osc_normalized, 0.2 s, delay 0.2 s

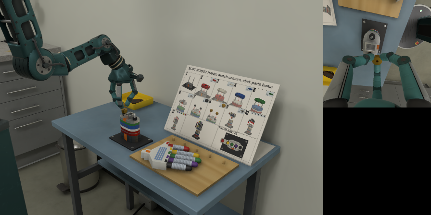R 448 -115 164, 0 1 -100, -72 69 1, 17, tips 0 -16 151, 14 8 150, -16 9 151. Base. Camera -506 -655 590, 86 34 -38, 37 -93 -1

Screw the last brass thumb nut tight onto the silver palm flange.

[0.000, -0.058, -0.047, -0.003, -0.003, 0.030, 0.97, 0.000, 0.000, 0.000, 0.000, 0.000, 0.000, 0.000, 0.000, -0.007, 0.000, 0.000, 0.000]
